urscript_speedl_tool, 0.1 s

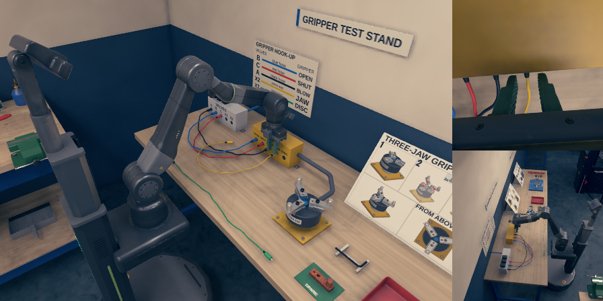R 186 827 1145, -1 100 -1, 59 0 -80, 27. Base. Camera 1764, -1 59 81, 100 2 0

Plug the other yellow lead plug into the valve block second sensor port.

speedl(in_tool([-0.018, -0.008, -0.010, 0.01, -0.01, 0.04]), a=5)
rq_move(194)
set_base([0.000, 0.000, 0.00])
